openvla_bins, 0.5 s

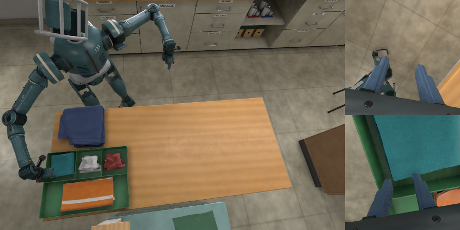R -739 365 1152, -5 38 93, 99 -12 10, 33. L -35 -366 1395, -8 39 92, 35 87 -34, 44. Base. Camera 1323, 8 -38 -92

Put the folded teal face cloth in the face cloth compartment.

121 125 110 127 133 131 77 128 128 128 128 128 128 102 128 128 128
